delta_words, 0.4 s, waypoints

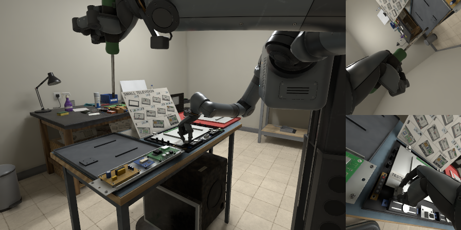R 68 336 922, 12 99 -9, -61 14 78, 11, tips 17 26 123, 25 62 125, 6 45 63, -14 43 56. L -189 -83 390, -98 12 -12, 11 -13 -99, 0, tips 23 -35 94, 25 -44 66, 6 -38 65, -13 -38 60. Base. Camera 370, 0 22 98, 100 1 0

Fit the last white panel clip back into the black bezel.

R up 5 open 6t500495500i500505500m500500500r500500500 L right 0 tipaway 0t500499500i500499498m500501494r500500500
